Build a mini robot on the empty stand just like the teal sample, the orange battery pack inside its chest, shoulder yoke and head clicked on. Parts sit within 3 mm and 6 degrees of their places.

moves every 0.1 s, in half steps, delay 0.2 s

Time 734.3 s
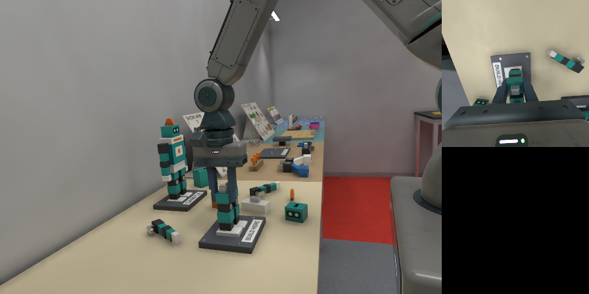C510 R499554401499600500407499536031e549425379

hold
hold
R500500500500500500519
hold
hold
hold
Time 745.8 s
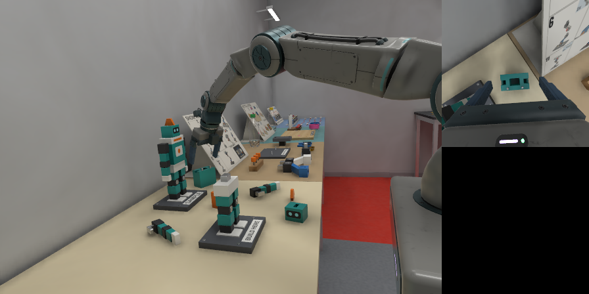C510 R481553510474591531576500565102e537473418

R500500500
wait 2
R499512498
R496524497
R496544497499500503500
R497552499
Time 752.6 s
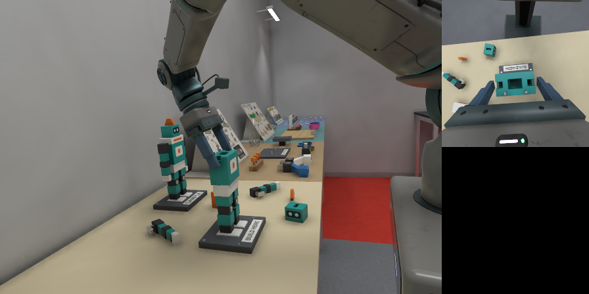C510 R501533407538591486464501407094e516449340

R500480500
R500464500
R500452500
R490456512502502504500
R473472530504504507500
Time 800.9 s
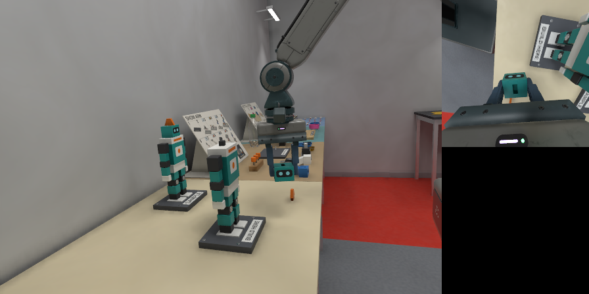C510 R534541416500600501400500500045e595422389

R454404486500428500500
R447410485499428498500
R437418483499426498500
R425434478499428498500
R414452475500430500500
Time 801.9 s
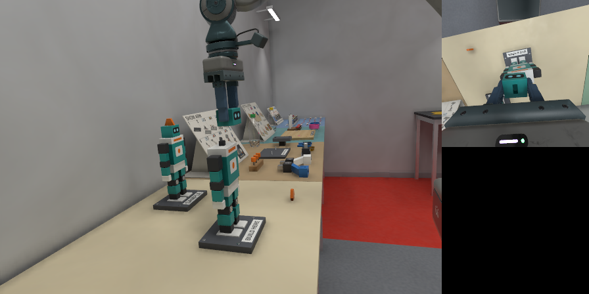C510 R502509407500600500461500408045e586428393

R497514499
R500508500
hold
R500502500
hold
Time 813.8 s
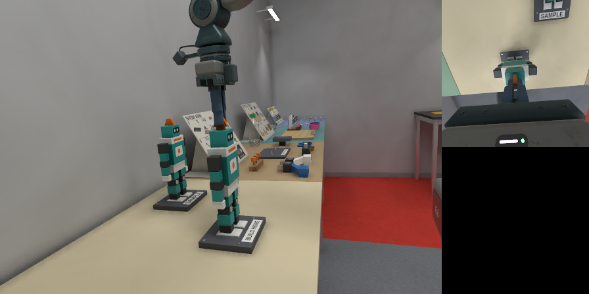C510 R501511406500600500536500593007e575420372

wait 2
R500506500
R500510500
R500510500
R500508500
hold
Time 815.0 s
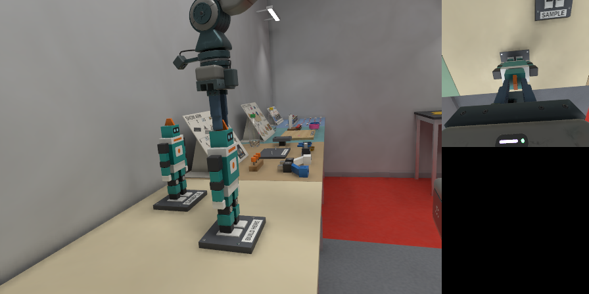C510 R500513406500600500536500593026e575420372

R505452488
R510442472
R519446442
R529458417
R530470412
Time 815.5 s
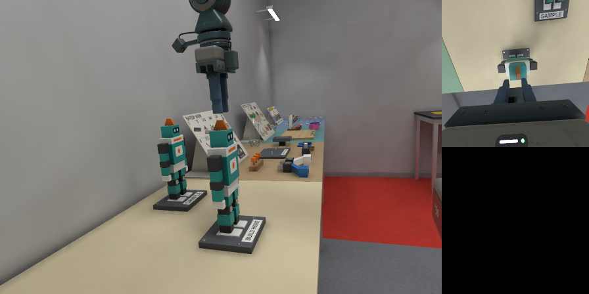C510 R502501400499600500536500593026e580416366

R528474420
R519480438
R514482454
R508488473
R504492486
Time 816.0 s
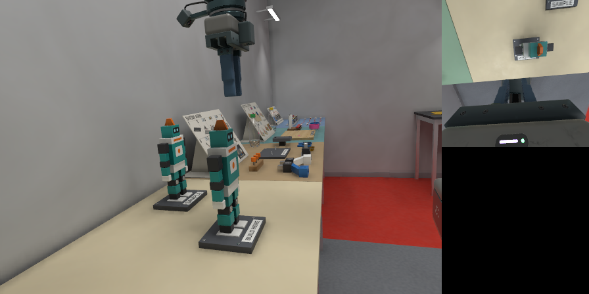C510 R509495382500600500536500593026e589411354

R502496495
R501498497
hold
hold
hold
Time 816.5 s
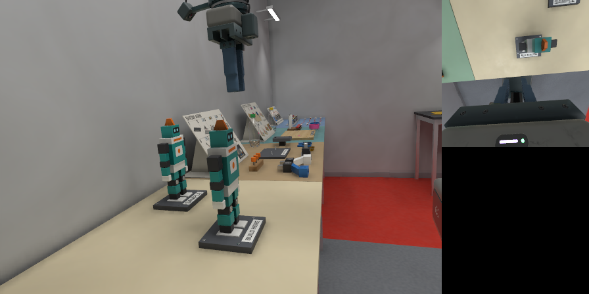C510 R509494380500600500536500593026e590410353

hold
hold
hold
hold
hold
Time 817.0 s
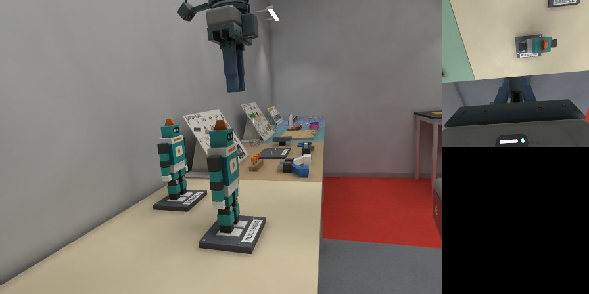C510 R509494380500600500536500593026e590410353

hold
hold
hold
hold
hold
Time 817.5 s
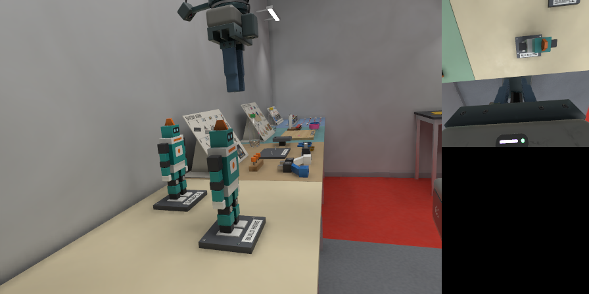C510 R509494380500600500536500593026e590410353

done
